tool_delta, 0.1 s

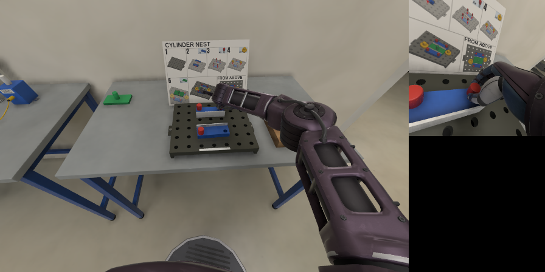R 76 439 559, -16 95 28, 55 -15 82, 17, tips 13 23 104, 20 53 105, 5 53 106, -8 36 47, -18 35 43. Base. Camera 518, 0 76 65, 100 0 0

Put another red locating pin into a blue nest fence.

R500500501500500500490t500503499i500498500m500497499r500500500l500500501 B500500500
